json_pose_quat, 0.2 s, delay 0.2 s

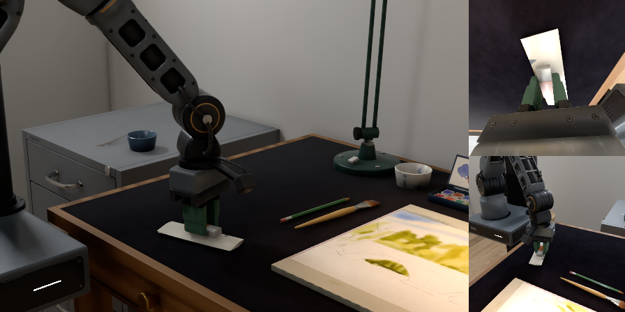R 221 386 26, 1 1 -100, 24 -97 -1, 21. Camera 1074 -326 500, -70 64 -31, 68 74 0
{"arm": {"position": [0.221, 0.386, 0.026], "rotation": [0.005, -0.993, -0.121, -0.004], "gripper": 0.021}}

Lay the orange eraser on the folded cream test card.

{"arm": {"position": [0.220, 0.385, 0.021], "gripper": 0.037}}
